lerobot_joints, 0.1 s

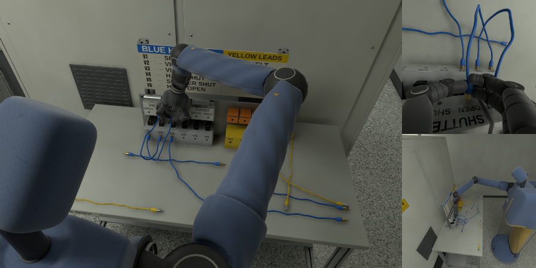R joints 97 21 -104 82 -67 14 61, 885 6 146, 2 24 -97, -4 97 24, 3, tips 0 -15 157, 15 7 162, -15 14 161. Torso joints 762. Base. Camera -105 -270 1073, 70 10 -71, 14 -99 0
{"j1.pos": 97.4, "j2.pos": 21.3, "j3.pos": -104.1, "j4.pos": 81.7, "j5.pos": -66.9, "j6.pos": 13.6, "j7.pos": 60.8, "grip.pos": 2, "thumb_x.pos": 0.0, "thumb_y.pos": -14.5, "thumb_z.pos": 157.2, "index_x.pos": 15.2, "index_y.pos": 7.3, "index_z.pos": 161.5, "middle_x.pos": -15.2, "middle_y.pos": 14.5, "middle_z.pos": 160.7, "t1.pos": 761.9, "forward.pos": 0.0, "left.pos": 0.0, "turn_left.pos": 0.0}

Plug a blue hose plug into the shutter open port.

{"j1.pos": 97.4, "j2.pos": 20.9, "j3.pos": -104.1, "j4.pos": 80.8, "j5.pos": -66.9, "j6.pos": 13.9, "j7.pos": 60.4, "grip.pos": 0, "thumb_x.pos": 0.0, "thumb_y.pos": 3.3, "thumb_z.pos": 146.3, "index_x.pos": 15.2, "index_y.pos": -10.6, "index_z.pos": 149.6, "middle_x.pos": -15.2, "middle_y.pos": -2.4, "middle_z.pos": 150.8, "t1.pos": 761.9, "forward.pos": 0.1, "left.pos": 0.0, "turn_left.pos": 0.0}
